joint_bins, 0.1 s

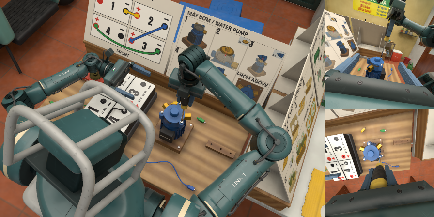R joints 104 24 -83 95 -77 101 -111, 438 -62 318, 1 0 -100, 7 -100 0, 29. L joints 38 50 -42 92 -32 63 -85, 465 129 243, 0 -100 -1, -100 0 1, 110. Torso joints 352. Base. Camera -98 -231 1163, 48 22 -85, 47 -88 3

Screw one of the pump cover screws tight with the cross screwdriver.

128 128 128 128 128 128 128 0 128 128 128 128 128 128 128 254 128 128 128 128
